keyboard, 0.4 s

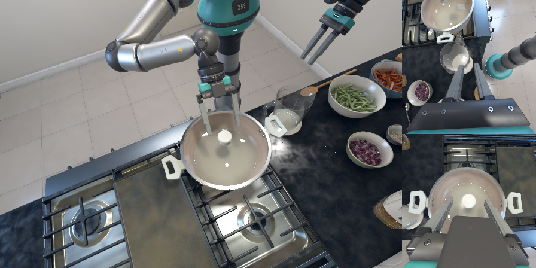R 19 512 343, 16 83 -54, -96 0 -29, 77. L 304 483 574, -50 82 -29, -40 7 91, 25. Camera 720, -8 84 53, 100 9 0

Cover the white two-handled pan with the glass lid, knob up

R> a5 r43 w16 z3
